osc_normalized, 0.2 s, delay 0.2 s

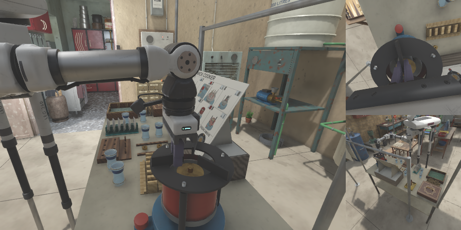R 809 -68 229, 0 0 -100, -49 87 0, 6. Base. Camera 885 -407 471, -24 91 -35, 97 26 2

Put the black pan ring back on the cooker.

[0.001, 0.005, -0.043, 0.000, 0.000, 0.000, 0.99, 0.000, 0.000, 0.000]
